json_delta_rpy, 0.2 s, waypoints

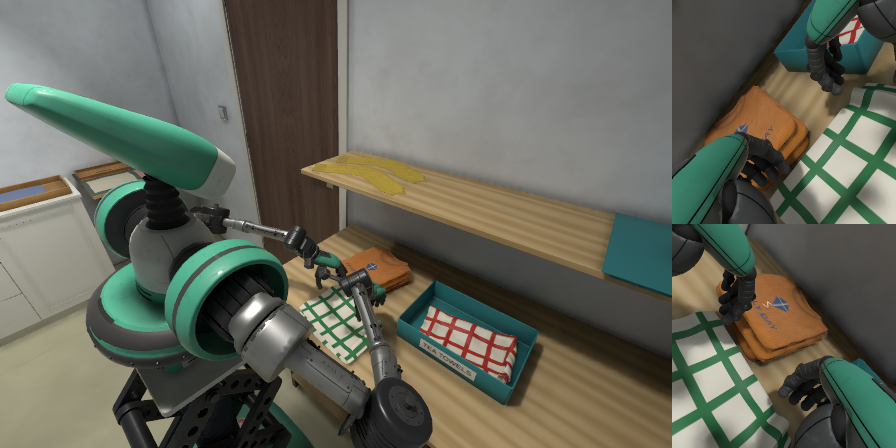R 420 -196 91, -1 1 -100, 97 26 0, 56, tips 15 11 125, 21 82 125, 4 82 125, -13 83 121, -28 85 109. L 438 -36 87, -1 0 -100, -87 49 1, 55, tips 15 -12 125, 21 -82 125, 4 -82 125, -12 -83 122, -27 -85 109. Base. Camera -120 -588 786, 63 59 -51, 68 -74 -1

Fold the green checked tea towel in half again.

{"right": {"position": {"x": -1.3, "y": 0.0, "z": -6.3}, "grip": 0.59, "thumb": {"thumb_x": 0.1, "thumb_y": -0.2, "thumb_z": 0.0}, "index": {"index_x": 0.0, "index_y": 0.2, "index_z": 0.0}, "middle": {"middle_x": 0.0, "middle_y": 0.1, "middle_z": 0.0}, "ring": {"ring_x": 0.0, "ring_y": 0.5, "ring_z": 0.0}}, "left": {"position": {"x": -1.3, "y": -1.4, "z": -5.3}, "rotation": {"roll": 0.0, "pitch": -0.1, "yaw": -0.2}, "thumb": {"thumb_x": 0.1, "thumb_y": 0.2, "thumb_z": 0.0}, "index": {"index_x": 0.0, "index_y": -0.7, "index_z": 0.0}, "middle": {"middle_x": 0.0, "middle_y": -0.1, "middle_z": 0.0}, "ring": {"ring_x": 0.0, "ring_y": -0.2, "ring_z": 0.0}, "little": {"little_x": 0.1, "little_y": 0.0, "little_z": 0.0}}, "base": {"forward": -0.1, "left": 0.0, "turn_left": 0.0}}
